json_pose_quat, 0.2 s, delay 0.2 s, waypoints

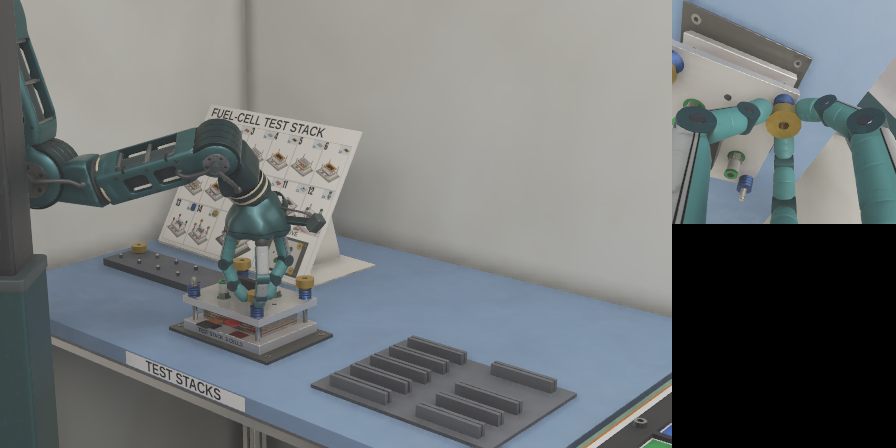R 80 -386 92, 0 2 -100, -68 73 1, 23, tips 0 -20 151, 17 10 151, -17 10 152. Base. Camera -1459 -525 641, 96 1 -27, 2 -100 0
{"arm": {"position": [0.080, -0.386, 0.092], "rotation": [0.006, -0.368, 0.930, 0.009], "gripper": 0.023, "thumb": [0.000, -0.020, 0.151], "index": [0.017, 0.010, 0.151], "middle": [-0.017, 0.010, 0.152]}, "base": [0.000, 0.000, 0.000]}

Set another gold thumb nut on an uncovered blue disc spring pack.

{"arm": {"rotation": [0.004, -0.369, 0.929, 0.008], "gripper": 0.030, "thumb": [0.000, -0.026, 0.151], "index": [0.021, 0.012, 0.152], "middle": [-0.022, 0.013, 0.152]}}
